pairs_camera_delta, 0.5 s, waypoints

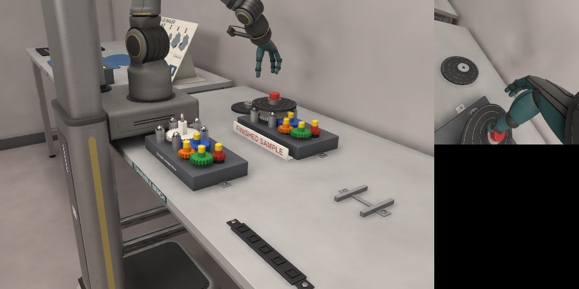R 155 -229 1224, 0 92 39, 71 -27 65, 66, tips 13 0 105, 18 79 105, 3 79 105. Base. Camera 457, 0 -92 -40

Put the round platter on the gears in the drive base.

position x=-14 y=-13 z=+129 rotation rx=+0.6 ry=-16.2 rz=-6.9 grip=-1 thumb thumb_x=+0 thumb_y=+0 thumb_z=+0 index index_x=+0 index_y=+0 index_z=+0 middle middle_x=+0 middle_y=+0 middle_z=+0
